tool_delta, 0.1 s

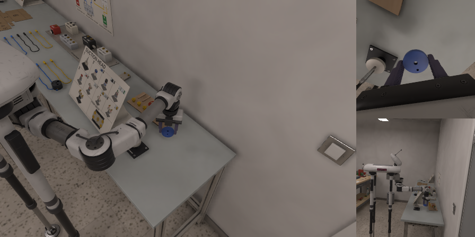R 34 814 724, 0 100 0, 100 0 -6, 57. Base. Camera 935, 7 71 70, 100 -10 0

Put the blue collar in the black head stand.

R494457483501500539490 B500500500
